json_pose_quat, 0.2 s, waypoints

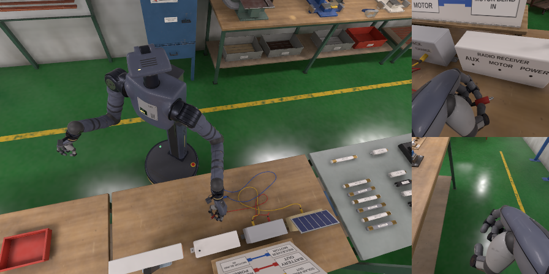R 502 -308 174, 35 26 -90, 34 -93 -14, 11, tips 17 29 106, 18 66 108, 6 44 74, -10 40 66, -22 39 60. L 367 572 54, 47 -18 -87, -21 -97 9, 2, tips 18 -34 106, 19 -57 108, 7 -45 64, -10 -43 56, -22 -41 51. Base. Camera 586 526 1310, -46 -17 -87, -48 87 8
{"right": {"position": [0.502, -0.308, 0.174], "rotation": [0.105, -0.962, -0.153, -0.201], "gripper": 0.011, "thumb": [0.017, 0.029, 0.106], "index": [0.018, 0.066, 0.108], "middle": [0.006, 0.044, 0.074], "ring": [-0.010, 0.040, 0.066], "little": [-0.022, 0.039, 0.060]}, "left": {"position": [0.367, 0.572, 0.054], "rotation": [0.071, 0.961, -0.091, 0.250], "gripper": 0.002, "thumb": [0.018, -0.034, 0.106], "index": [0.019, -0.057, 0.108], "middle": [0.007, -0.045, 0.064], "ring": [-0.010, -0.043, 0.056], "little": [-0.022, -0.041, 0.051]}, "base": [0.000, 0.000, 0.000]}

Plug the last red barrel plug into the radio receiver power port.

{"right": {"thumb": [0.017, 0.028, 0.106], "middle": [0.006, 0.043, 0.074], "little": [-0.021, 0.039, 0.059]}, "left": {"position": [0.379, 0.558, 0.052], "rotation": [0.066, 0.962, -0.007, 0.264], "gripper": 0.000, "thumb": [0.019, -0.037, 0.105], "index": [0.020, -0.053, 0.106], "middle": [0.007, -0.045, 0.063], "ring": [-0.010, -0.042, 0.057]}}
